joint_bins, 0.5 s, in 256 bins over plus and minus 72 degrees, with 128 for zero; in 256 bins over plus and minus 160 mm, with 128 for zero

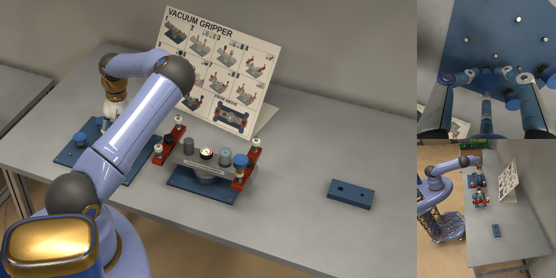R joints -128 -66 -117 99 -67 62 -22, 536 -79 41, 0 0 -100, 53 85 0, 30, tips 0 -22 146, 20 12 146, -20 11 146. Torso joints 568. Base. Camera -682 -165 1145, 72 -10 -68, -13 -99 1

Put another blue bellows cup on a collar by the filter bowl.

131 133 134 128 134 133 125 27 128 128 128 128 128 128 128 128 128 128 128 128 128
